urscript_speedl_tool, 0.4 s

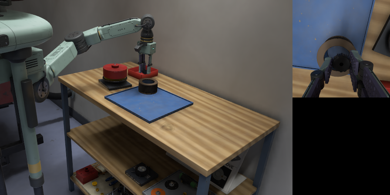R 21 476 1399, 1 100 0, -79 0 61, 30. Base. Camera 607, 2 41 91, 100 -5 0

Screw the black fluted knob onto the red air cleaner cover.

speedl(in_tool([0.013, 0.154, -0.029, 0.00, 0.01, -1.14]), a=5)
rq_move(209)
set_base([0.000, 0.000, 0.000])
